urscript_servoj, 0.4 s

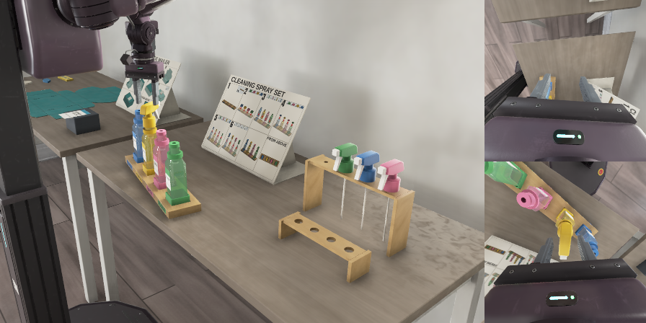R joints 101 5 -107 115 -71 3 166, 313 33 267, 0 0 -100, -55 84 0, 48. L joints 127 58 -132 101 -77 17 27, 477 349 345, 0 0 -100, 98 -19 0, 58. Torso joints 890. Base. Camera -349 -1273 679, 57 72 -40, 78 -62 0
servoj([1.7700, 0.0957, -1.8689, 2.0146, -1.2320, 0.0550, 2.8897]) # right
rq_move(144) # right
servoj([2.2167, 1.0062, -2.3087, 1.7569, -1.3405, 0.2924, 0.4736]) # left
rq_move(121) # left
set_torso([0.890])
set_base([0.000, 0.000, 0.0000])

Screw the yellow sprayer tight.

servoj([1.8578, 0.0610, -1.9346, 2.0213, -1.1413, 0.1135, 2.0753]) # right
servoj([2.2130, 1.0057, -2.3097, 1.7565, -1.3368, 0.2903, 0.4747]) # left
set_torso([0.891])
set_base([0.000, 0.000, 0.0004])
